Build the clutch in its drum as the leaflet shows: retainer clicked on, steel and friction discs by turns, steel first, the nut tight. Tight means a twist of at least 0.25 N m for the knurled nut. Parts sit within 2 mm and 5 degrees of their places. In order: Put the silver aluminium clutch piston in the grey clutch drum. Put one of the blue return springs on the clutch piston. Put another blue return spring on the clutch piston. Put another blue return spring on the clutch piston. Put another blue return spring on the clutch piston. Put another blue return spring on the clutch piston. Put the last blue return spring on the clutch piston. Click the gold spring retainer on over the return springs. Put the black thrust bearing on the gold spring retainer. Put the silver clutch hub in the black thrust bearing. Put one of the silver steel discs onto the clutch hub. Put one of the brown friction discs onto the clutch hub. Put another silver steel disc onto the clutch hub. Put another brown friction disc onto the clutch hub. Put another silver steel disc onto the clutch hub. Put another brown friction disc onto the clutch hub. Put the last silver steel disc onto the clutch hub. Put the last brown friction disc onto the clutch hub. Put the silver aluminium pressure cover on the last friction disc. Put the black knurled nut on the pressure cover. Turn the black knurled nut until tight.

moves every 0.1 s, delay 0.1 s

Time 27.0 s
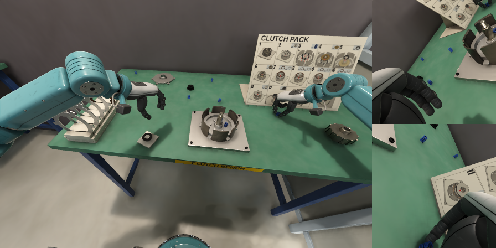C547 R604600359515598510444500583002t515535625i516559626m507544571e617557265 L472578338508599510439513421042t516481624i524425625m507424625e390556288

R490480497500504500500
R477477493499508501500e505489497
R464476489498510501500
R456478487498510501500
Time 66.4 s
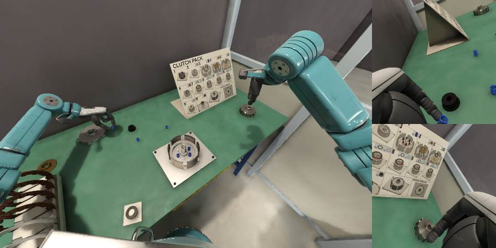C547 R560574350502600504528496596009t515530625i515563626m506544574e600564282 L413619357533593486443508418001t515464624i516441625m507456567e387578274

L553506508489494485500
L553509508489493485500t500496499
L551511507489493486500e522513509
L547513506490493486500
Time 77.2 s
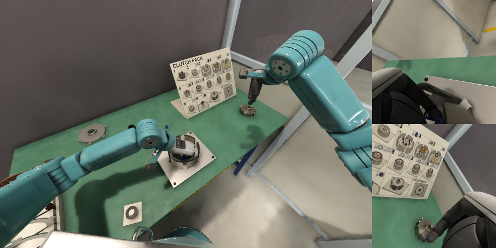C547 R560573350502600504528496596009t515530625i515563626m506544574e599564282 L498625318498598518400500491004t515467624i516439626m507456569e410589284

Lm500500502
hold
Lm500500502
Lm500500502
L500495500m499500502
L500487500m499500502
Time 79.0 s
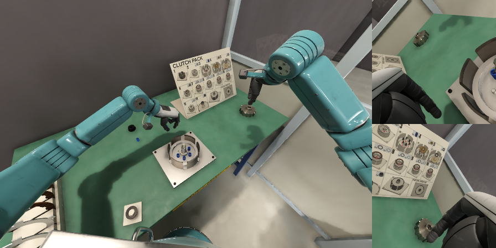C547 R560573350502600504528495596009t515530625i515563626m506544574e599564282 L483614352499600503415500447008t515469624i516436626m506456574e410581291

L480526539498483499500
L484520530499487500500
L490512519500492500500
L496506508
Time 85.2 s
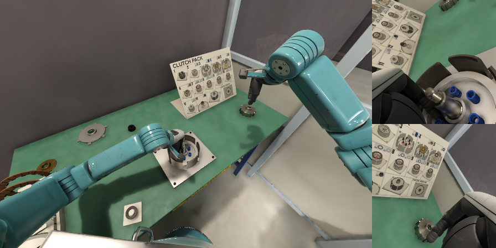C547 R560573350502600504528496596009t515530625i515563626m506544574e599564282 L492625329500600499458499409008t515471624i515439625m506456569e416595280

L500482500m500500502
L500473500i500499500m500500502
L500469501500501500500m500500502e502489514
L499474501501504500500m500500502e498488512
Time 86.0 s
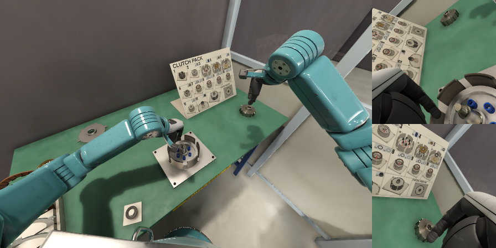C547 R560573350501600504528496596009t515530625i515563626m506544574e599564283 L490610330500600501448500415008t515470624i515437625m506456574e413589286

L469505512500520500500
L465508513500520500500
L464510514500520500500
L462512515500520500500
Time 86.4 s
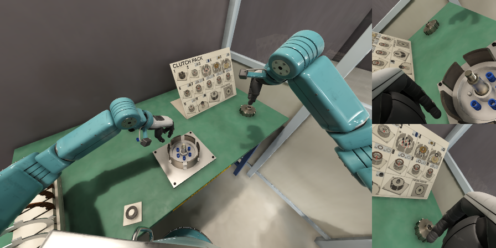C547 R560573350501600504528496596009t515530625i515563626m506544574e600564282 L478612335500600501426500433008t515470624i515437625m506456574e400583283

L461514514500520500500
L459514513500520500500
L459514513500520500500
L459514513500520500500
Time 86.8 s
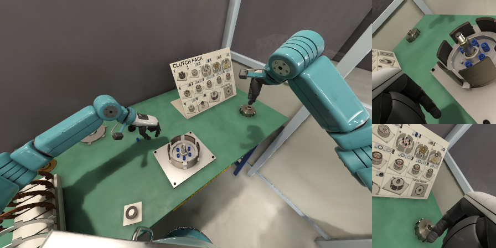C547 R560573350501600504528496596009t515530625i515563626m506544574e600564282 L461617341500600501410500457008t515470624i515437625m506456574e391577280

L461515512500520500500
L465513510500518501500
L473511508499514501500
L485506505500508500500
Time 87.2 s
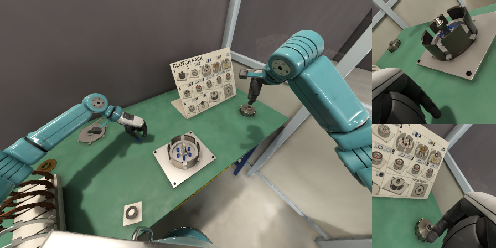C547 R560574350502600504528496596009t515530625i515563626m506544574e600564282 L445623346500600500401501483008t515470624i515437625m506456574e390575281

L495502502500503500500
L499500500
hold
hold
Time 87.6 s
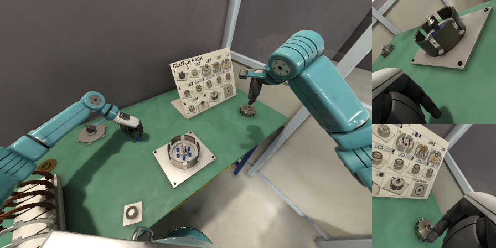C547 R560573350502600504528496596009t515530625i515563626m506544574e599564283 L441624347501600500400501490008t515470624i515437625m506456574e392575282

L499507500t500501500i500499500
L498513501500500501500
L499516501
L500514501
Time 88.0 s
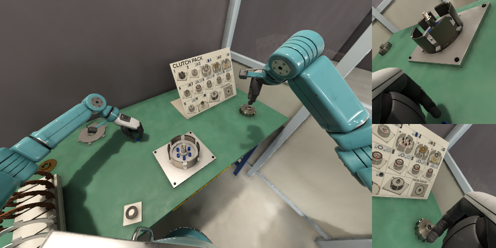C547 R560573350502600504528496596009t515530625i515563626m506544574e600564283 L441628347500600500400500490009t515471624i515436625m506456574e392576282

L500509500
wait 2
L500500500
hold
Lt500495500i500505500
hold
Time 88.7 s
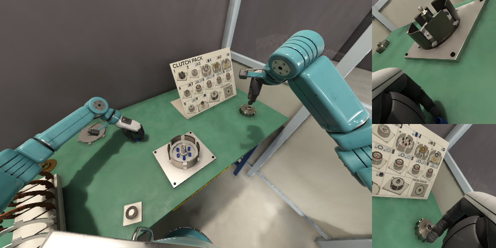C547 R560573350502600504528496596009t515530625i515563626m506544574e599564282 L441631347500600500400500490010t515471624i515436625m506456574e393577282

Li501505500
Lt500496500i501505500
Lt499500500i500502500
Lt500497499i500504499m500500499
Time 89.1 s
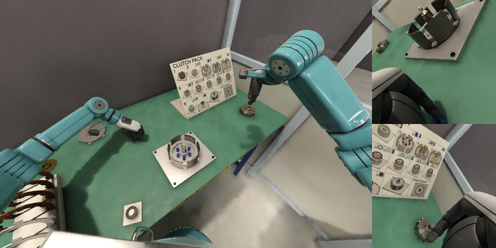C547 R560573350502600504528496596009t515530625i515563626m506544574e599564282 L441631347500600500400500490003t515466624i516441626m506456574e393577282

Lm500500497
Lt501494499i501505499
L500496500m500500497
L501489500m500500497
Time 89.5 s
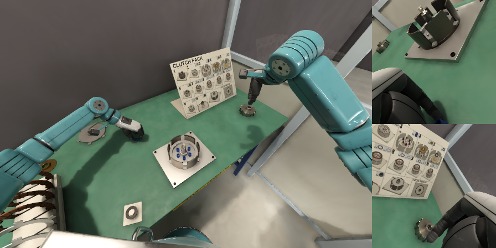C547 R560573350502600504528496596009t515530625i515563626m506544574e599564282 L441631347500600500400500490002t515466624i516442626m506456572e393577282

L509483498
L523481494499500499500
L536481491
L544481491
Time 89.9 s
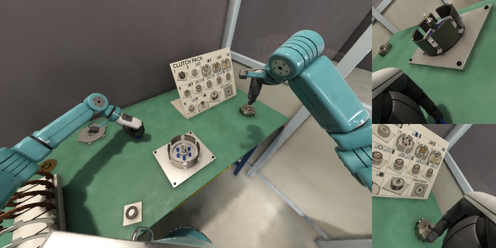C547 R560573350502600504528496596009t515530625i515563626m506544574e600564282 L445625346500600500400500490002t515466625i516442626m506456569e393576282

L547481492
L549480493
L549480493500501499500
L548480492
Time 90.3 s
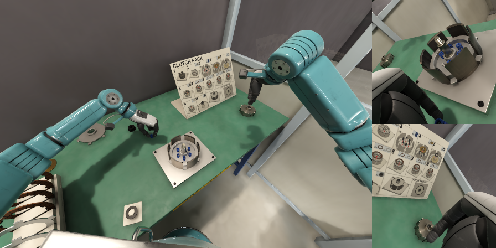C547 R560573350502600504528496596009t515530625i515563626m506544574e600564283 L464617343500600499400500490002t515465625i516442626m506456569e398577287

L548481490
L548483487
L546488485
L543496483501500500500e522501510
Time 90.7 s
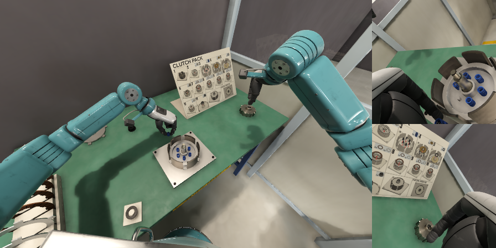C547 R560573350502600504528496596009t515530625i515563626m506544574e599564282 L484609338501600499400501491002t515465625i516442626m506456569e408577293

L532509485
L516523492
L504531498500500500500
L499529500
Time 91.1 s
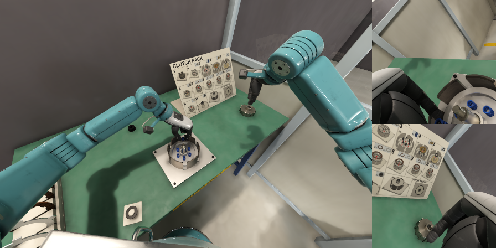C547 R560574350502600504528495596009t515530625i515563626m506544574e599564283 L497612333500600500400500491002t515465625i516442626m506456569e415580295

L499520500
L500509500
hold
hold
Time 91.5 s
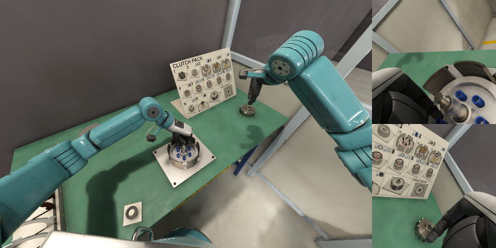C547 R560574350502600504528496596009t515530625i515563626m506544574e599564282 L497621333500600500400500491002t515465625i516442626m506456569e416583293

L500504500
L500508500
L500510500
L500509500
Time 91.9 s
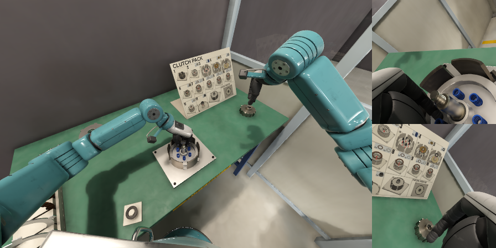C547 R560574350502600504528496596009t515530625i515563626m506544574e600564282 L497623333500600500400500491002t515465625i516442626m506456569e416584292

hold
L500502500
hold
hold
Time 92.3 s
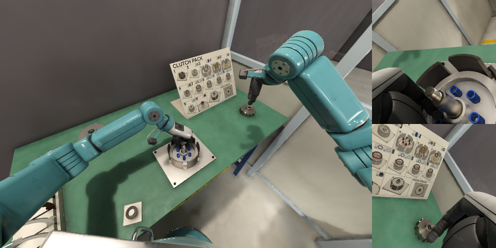C547 R560574350502600504528496596009t515530625i515563626m506544574e600564283 L497625333500600500400500491002t515465625i516442626m506456569e416584292

Lt500498499i500502499
Lt499500500i500499500
Lt500501500
Lt500502500i500498500
Li500498500
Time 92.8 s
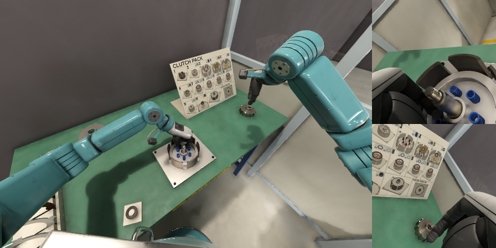C547 R560574350502600504528496596009t515530625i515563626m506544574e600564282 L497625333500600500400500491004t515467625i516440626m506456569e416584292

Lt500503500i499497500
Li499496500m500500502
hold
Lm500500502
Lm500500502
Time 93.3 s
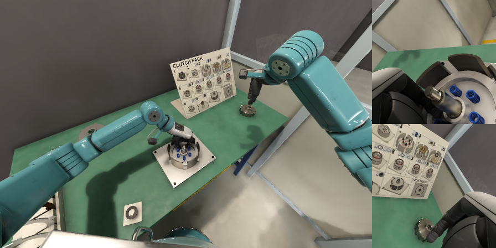C547 R560574350502600504528496596009t515530625i515563626m506544574e600564282 L497625333500600500400500491008t515470625i515437626m507456570e416584292

L500495500i500500499m500500502
L500487500m500500502
L500478500
L500470501m500500501
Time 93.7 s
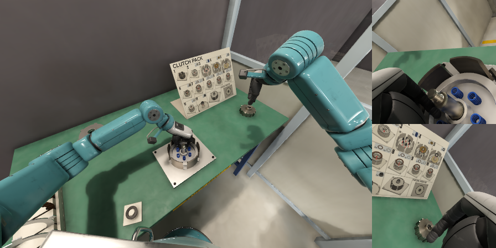C547 R560574350502600504528496596009t515530625i515563626m506544574e600564282 L497623332500600500400500491009t515470625i515437625m507456573e416584292

L500467500
L500469500m500501501
L500478500
hold
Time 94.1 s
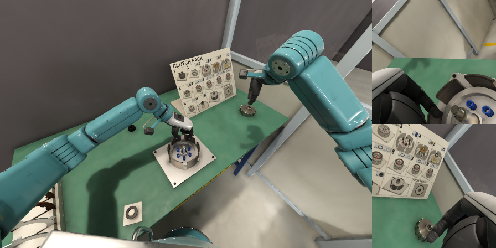C547 R560574350502600504528496596009t515530625i515563626m506544574e600564282 L497610333500600500400500491009t515470625i515436625m507456574e415579295

L500498500
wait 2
Lt500501500i500498501
Lt500510502i500488503m499499512
Lt500525502i502474503m498487534
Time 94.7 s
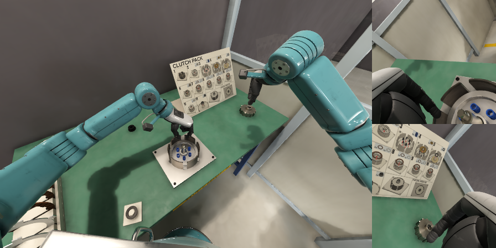C547 R560574350502600504528496596009t515530625i515563626m506544574e600564282 L497607333500600500400500491009t515470625i515436625m507457574e415578296

Lt500535499i505466499m498461546
Lt500531496i508472496m500443535
Lm502457516
Lm502474502
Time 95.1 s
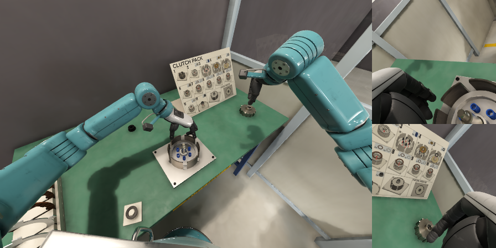C547 R560574350502600504528496596009t515530625i515563626m506544574e600564282 L497607333500600500400500491077t515503625i520401626m504421623e415578296

Lm501489499
hold
Lm500497500
hold
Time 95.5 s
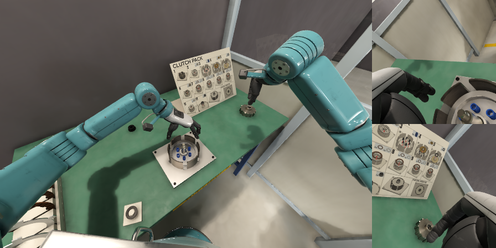C547 R560574350502600504528496596009t515530625i515563626m506544574e600564282 L497607333500600500400500491096t515512623i524395625m506394625e415578296

hold
L494491505501499499500t500490502i500504501m500504500
L485482512502498497500t500485502i500510501m500510500
L475473519503496494500t500484501i500511500m500512500
L467470523504494492500t500488500i500508499m500512500
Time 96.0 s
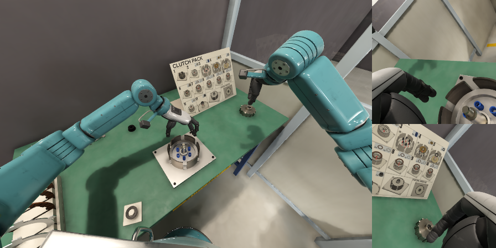C547 R560574350501600504528496596009t515530625i515563626m506544574e599564282 L495604335502600502401502490089t515503624i523401626m506398625e413577296

L459472524504493491500t500490500i500508499m500512500
L453477522504493490500t500488500i500512500m500512500
L448486517503492490500t500493500i500512500m500512500
L445495511502491491500i500511500m500511500
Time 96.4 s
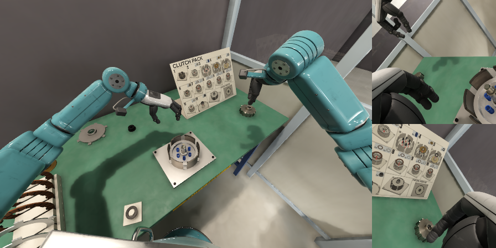C547 R560574350501600504528496596009t515530625i515563626m506544574e599564282 L479592345514599508403516481059t515488625i523414625m506414625e401573292

L443503504502491493500t500498500i500505500m500505500
L443508498501492494500t500498500i500503500m500503500
L445513492500492495500t500500499
L446516489499492497500t501493499i500504500m500505499
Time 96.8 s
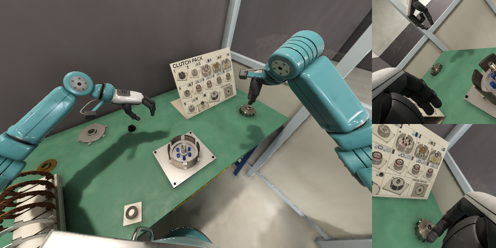C547 R560574350501600504528496596009t515530625i515563626m506544574e600564282 L456592347524596513409527470045t515484625i523424625m506423625e387573278

L447517487499493498500t500498500i500501500m500501500
L448518485498493498500t500492499i500504499m500504499e475483464
L449519484498493499500t500502500i501499500m500498500
L449518483498493500500
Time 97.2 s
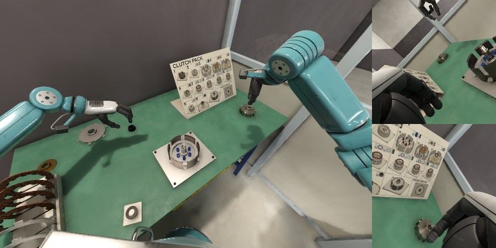C547 R560574350501600504528496596009t515530625i515563626m506544574e600564282 L434599342527595514414531460038t515479624i523427625m506427625e375568262

L450518482497493501500t500504501
L450518482496493501500i500499500
L450518481496493502500
L450518481496494503500
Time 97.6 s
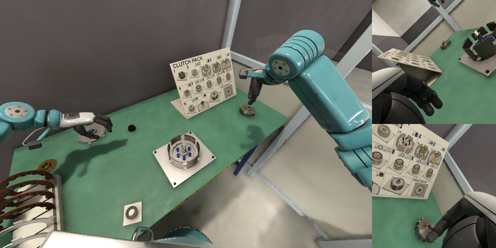C547 R560573350501600504528496596009t515530625i515563626m506544574e600564283 L412606335526596514418529450042t515482624i524425625m506425625e368559250

L450518481496494504500
L449517481496493504500
L449516480495492505500
L449516480494492505500e500501489
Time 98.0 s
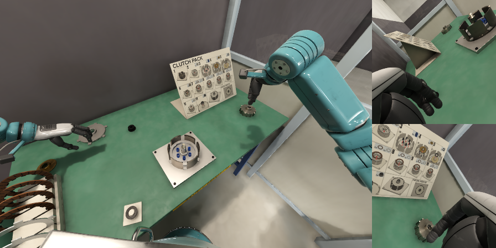C547 R560573350501600504528496596009t515530625i515563626m506544574e600564282 L391613328520597512423523441042t515482625i524425625m506425625e367559242

L449516481494493506500e500498492
L449514481494493507500e499497496
L450514481494492508500e499497497
L451512482494492509500e499496499
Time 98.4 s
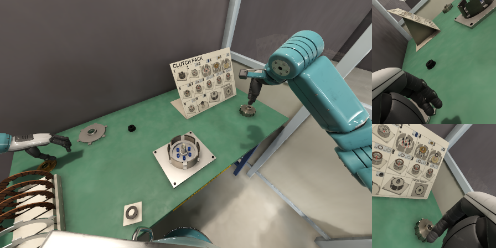C547 R560574350501600504528496596009t515530625i515563626m506544574e600564282 L369619320512599507428513432042t515482625i524425625m506425625e367559238

L460509485495493508500e498495501
L471507490496495506500
L485504495
L494501498499499502500
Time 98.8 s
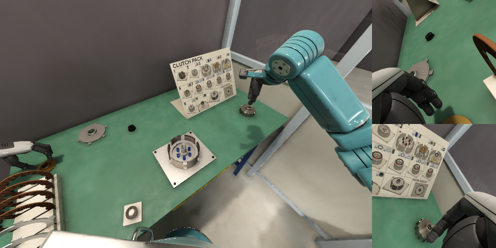C547 R560573350501600504528496596009t515530625i515563626m506544574e600564282 L352623314501600501434501425042t515482625i524425625m506425625e366557238

L499500500
hold
hold
hold
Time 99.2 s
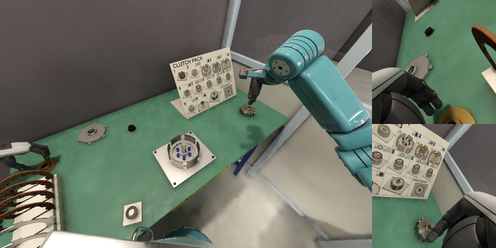C547 R560573350502600504528496596009t515530625i515563626m506544574e599564283 L351623313500600500435500424042t515482625i524425625m506425625e366557238

L500508501
L501516502
L501519502
L500517501
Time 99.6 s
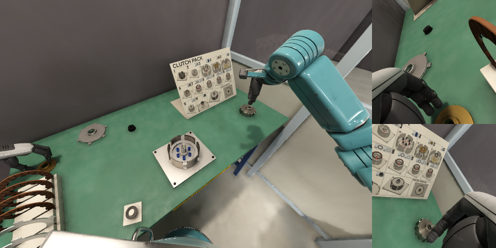C547 R560573350502600504528496596009t515530625i515563626m506544574e599564283 L351626314500600500435500424042t515482625i524425625m506425625e367558239

L500511500
hold
L500501500
hold
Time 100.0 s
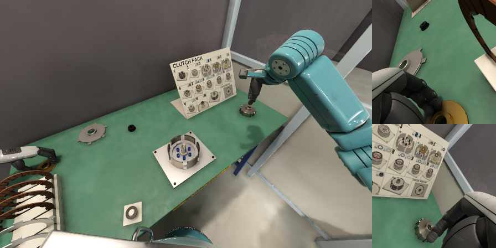C547 R560573350502600504528496596009t515530625i515563626m506544574e599564283 L351631314500600500435500424042t515482625i524425625m506425625e367560241

hold
Lt500494500i500505500m500504500
hold
Lt500494500i500505500m500504500
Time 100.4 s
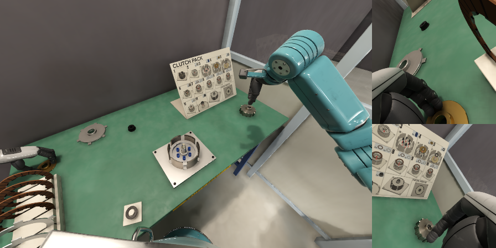C547 R560573350502600504528496596009t515530625i515563626m506544574e599564283 L351631314500600500435500424038t515480625i524427625m506427625e367560241

Lt500494499i500505500m500504500
Li500505500m500504500
Lt500498500i500505500m500504500
Lt500501500i499500500m500504500
Lm500501500
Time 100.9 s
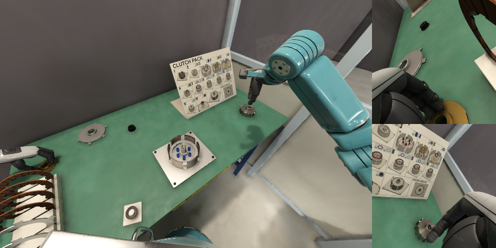C547 R560573350502600504528496596009t515530625i515563626m506544574e599564283 L351631314500600500435500424029t515477625i524433626m506433625e367560241

Lt500495499i499503499
Lt501490498i500505499m500502499
hold
Lt500492499
L500496500501501499500i499505499m500503499
L501487500
L506482509504502498500
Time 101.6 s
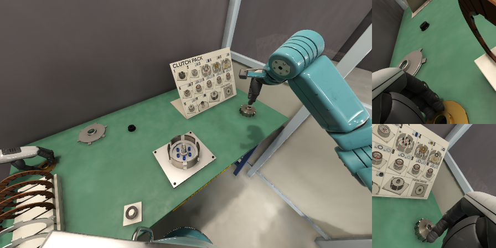C547 R560573350502600504528496596009t515530625i515563626m506544574e600564282 L351631314500600500435500424028t515476624i524433625m506433625e367560241

L515484523507504496500t501492498
L524488536508505495500t501491498
L530492543507505496500t501490498i500506499m500504499
L536493543505504498500t501490498e506508524
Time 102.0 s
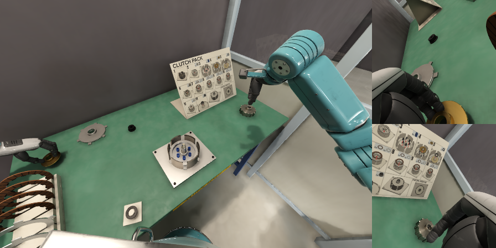C547 R560573350502600504528495596009t515530625i515563626m506544574e600564283 L357625322505600508431509428028t515475624i524433625m506433625e368561244

L542491538503504499500e505505520
L547488531502503500500e503503513
L552488524501503500500e502502508
L554488517501503500500e501499506
